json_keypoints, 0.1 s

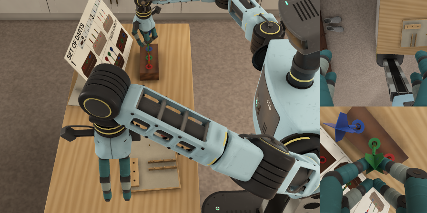R 463 -524 157, 1 -2 -100, -72 69 -2, 4, tips 18 -9 131, 19 11 131, -19 5 131, -19 -8 131. L 501 268 525, 0 0 -100, 0 -100 0, 112, tips 19 66 131, 19 -66 131, -19 -66 131, -19 66 131. Base. Camera 423 666 1194, -1 -63 -78, -100 3 -1
{"right": {"points": [460.8, -521.7, 276.9, 471.3, -532.5, 157.3, 453.8, -515.7, 156.7], "thumb": [18.4, -9.3, 130.8], "index": [18.6, 11.2, 131.2], "middle": [-18.6, 5.1, 131.0], "ring": [-18.6, -7.6, 131.0]}, "left": {"points": [501.6, 267.8, 645.5, 501.5, 202.0, 525.5, 501.4, 333.7, 525.5], "thumb": [18.6, 66.1, 131.0], "index": [18.6, -66.1, 131.0], "middle": [-18.6, -66.1, 131.0], "ring": [-18.6, 66.1, 131.0]}, "base": [0.0, 0.0, 0.000]}

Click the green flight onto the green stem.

{"right": {"points": [461.3, -521.9, 274.0, 470.3, -531.0, 154.2, 455.8, -517.2, 153.8], "thumb": [18.4, -2.2, 126.8], "index": [18.6, -1.8, 125.2], "middle": [-18.6, -7.9, 124.0], "ring": [-18.6, 4.4, 125.0]}, "left": {"points": [501.9, 267.4, 645.6, 501.6, 201.5, 525.6, 501.6, 333.2, 525.5]}, "base": [-0.1, 0.0, 0.000]}
